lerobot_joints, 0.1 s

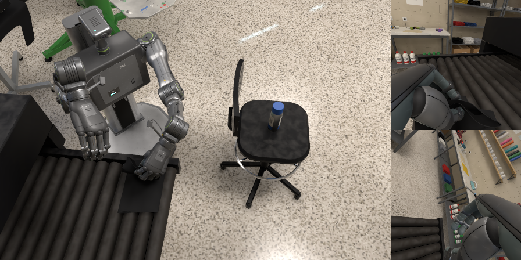R joints 119 29 32 0 -105 -20, 771 -319 1330, 14 -41 -90, 99 12 10, 35, tips 17 29 148, 25 83 149, 4 83 149, -15 84 145, -32 86 130. L joints 96 0 32 63 -82 5, 746 -219 1022, -40 -49 -77, -70 71 -9, 0, tips 18 -47 147, 25 -64 149, 5 -63 148, -15 -59 144, -32 -60 130. Torso joints 459. Camera 1396 -335 2145, -48 30 -82, 61 79 -7
{"right_j1.pos": 118.8, "right_j2.pos": 29.4, "right_j3.pos": 31.7, "right_j4.pos": 0.4, "right_j5.pos": -105.1, "right_j6.pos": -19.8, "right_grip.pos": 31, "right_thumb_x.pos": 17.4, "right_thumb_y.pos": 29.4, "right_thumb_z.pos": 148.0, "right_index_x.pos": 25.1, "right_index_y.pos": 82.6, "right_index_z.pos": 149.1, "right_middle_x.pos": 4.5, "right_middle_y.pos": 82.6, "right_middle_z.pos": 149.3, "right_ring_x.pos": -15.0, "right_ring_y.pos": 83.6, "right_ring_z.pos": 145.0, "right_little_x.pos": -32.5, "right_little_y.pos": 85.8, "right_little_z.pos": 129.7, "left_j1.pos": 95.8, "left_j2.pos": -0.4, "left_j3.pos": 32.2, "left_j4.pos": 63.0, "left_j5.pos": -81.9, "left_j6.pos": 5.0, "left_grip.pos": 0, "left_thumb_x.pos": 18.2, "left_thumb_y.pos": -47.4, "left_thumb_z.pos": 146.9, "left_index_x.pos": 25.2, "left_index_y.pos": -63.7, "left_index_z.pos": 149.2, "left_middle_x.pos": 5.3, "left_middle_y.pos": -62.5, "left_middle_z.pos": 148.1, "left_ring_x.pos": -15.3, "left_ring_y.pos": -58.8, "left_ring_z.pos": 144.5, "left_little_x.pos": -32.4, "left_little_y.pos": -60.4, "left_little_z.pos": 130.2, "t1.pos": 459.4}

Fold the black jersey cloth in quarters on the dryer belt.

{"right_j1.pos": 118.8, "right_j2.pos": 29.4, "right_j3.pos": 31.7, "right_j4.pos": 0.4, "right_j5.pos": -105.1, "right_j6.pos": -19.8, "right_grip.pos": 31, "right_thumb_x.pos": 17.6, "right_thumb_y.pos": 29.1, "right_thumb_z.pos": 148.0, "right_index_x.pos": 25.1, "right_index_y.pos": 83.0, "right_index_z.pos": 149.0, "right_middle_x.pos": 4.5, "right_middle_y.pos": 83.2, "right_middle_z.pos": 149.2, "right_ring_x.pos": -15.0, "right_ring_y.pos": 83.7, "right_ring_z.pos": 145.0, "right_little_x.pos": -32.5, "right_little_y.pos": 86.0, "right_little_z.pos": 129.7, "left_j1.pos": 92.2, "left_j2.pos": -2.0, "left_j3.pos": 33.0, "left_j4.pos": 63.4, "left_j5.pos": -75.9, "left_j6.pos": 0.1, "left_grip.pos": 0, "left_thumb_x.pos": 19.7, "left_thumb_y.pos": -61.7, "left_thumb_z.pos": 141.7, "left_index_x.pos": 24.3, "left_index_y.pos": -54.4, "left_index_z.pos": 146.0, "left_middle_x.pos": 5.4, "left_middle_y.pos": -60.1, "left_middle_z.pos": 146.9, "left_ring_x.pos": -15.3, "left_ring_y.pos": -58.8, "left_ring_z.pos": 144.5, "left_little_x.pos": -32.5, "left_little_y.pos": -60.4, "left_little_z.pos": 130.2, "t1.pos": 459.5}
